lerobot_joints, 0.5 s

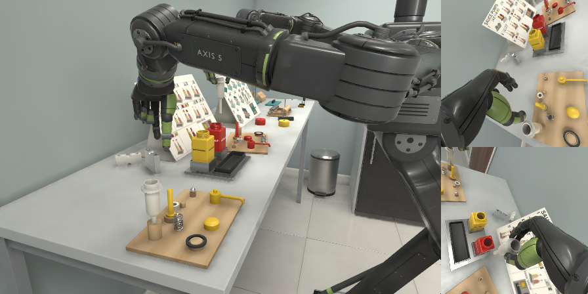R joints 114 41 -101 97 97 -56 17, 534 -106 274, 2 0 -100, 76 65 1, 31, tips 16 23 124, 24 69 125, 6 70 125, -10 43 56, -22 42 51. L joints 83 69 -71 83 110 -72 -43, 512 366 203, 2 0 -100, -58 82 -1, 54, tips 15 -12 124, 23 -82 125, 6 -82 125, -10 -40 66, -22 -39 60. Torso joints 454. Base. Camera 232 896 372, 27 -91 -31, -96 -29 0
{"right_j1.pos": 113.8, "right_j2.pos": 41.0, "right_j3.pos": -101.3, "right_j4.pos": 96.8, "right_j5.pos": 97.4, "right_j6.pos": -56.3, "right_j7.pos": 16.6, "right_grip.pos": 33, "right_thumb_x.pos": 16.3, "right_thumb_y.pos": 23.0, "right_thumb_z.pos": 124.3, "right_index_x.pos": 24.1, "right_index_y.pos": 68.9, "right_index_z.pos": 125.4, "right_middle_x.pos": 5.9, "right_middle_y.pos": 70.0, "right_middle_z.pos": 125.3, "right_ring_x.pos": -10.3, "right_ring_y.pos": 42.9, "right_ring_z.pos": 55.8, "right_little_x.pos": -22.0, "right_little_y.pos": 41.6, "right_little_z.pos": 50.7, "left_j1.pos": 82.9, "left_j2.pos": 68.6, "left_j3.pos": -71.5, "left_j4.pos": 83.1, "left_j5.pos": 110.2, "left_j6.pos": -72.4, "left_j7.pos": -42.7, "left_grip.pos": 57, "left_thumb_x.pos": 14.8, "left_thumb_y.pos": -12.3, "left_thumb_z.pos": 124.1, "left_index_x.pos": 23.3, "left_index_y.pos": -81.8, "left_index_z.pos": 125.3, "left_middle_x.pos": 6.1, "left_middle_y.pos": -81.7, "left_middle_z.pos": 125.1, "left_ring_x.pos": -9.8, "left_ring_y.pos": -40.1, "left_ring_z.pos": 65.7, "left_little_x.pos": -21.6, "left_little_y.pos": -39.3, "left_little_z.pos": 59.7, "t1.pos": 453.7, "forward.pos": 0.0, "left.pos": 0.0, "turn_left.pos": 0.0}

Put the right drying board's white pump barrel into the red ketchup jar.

{"right_j1.pos": 112.4, "right_j2.pos": 34.7, "right_j3.pos": -104.2, "right_j4.pos": 97.2, "right_j5.pos": 91.7, "right_j6.pos": -51.8, "right_j7.pos": 26.1, "right_grip.pos": 17, "right_thumb_x.pos": 17.9, "right_thumb_y.pos": 40.2, "right_thumb_z.pos": 120.2, "right_index_x.pos": 22.6, "right_index_y.pos": 60.0, "right_index_z.pos": 123.4, "right_middle_x.pos": 6.4, "right_middle_y.pos": 62.2, "right_middle_z.pos": 122.2, "right_ring_x.pos": -10.6, "right_ring_y.pos": 42.4, "right_ring_z.pos": 55.6, "right_little_x.pos": -21.6, "right_little_y.pos": 41.5, "right_little_z.pos": 50.7, "left_j1.pos": 83.1, "left_j2.pos": 71.1, "left_j3.pos": -74.1, "left_j4.pos": 78.4, "left_j5.pos": 111.8, "left_j6.pos": -72.1, "left_j7.pos": -46.2, "left_grip.pos": 58, "left_thumb_x.pos": 14.8, "left_thumb_y.pos": -11.3, "left_thumb_z.pos": 124.1, "left_index_x.pos": 23.2, "left_index_y.pos": -81.6, "left_index_z.pos": 125.2, "left_middle_x.pos": 6.1, "left_middle_y.pos": -81.6, "left_middle_z.pos": 125.1, "left_ring_x.pos": -9.8, "left_ring_y.pos": -40.1, "left_ring_z.pos": 65.7, "left_little_x.pos": -20.6, "left_little_y.pos": -38.7, "left_little_z.pos": 59.7, "t1.pos": 450.9, "forward.pos": 0.0, "left.pos": 0.1, "turn_left.pos": 0.0}
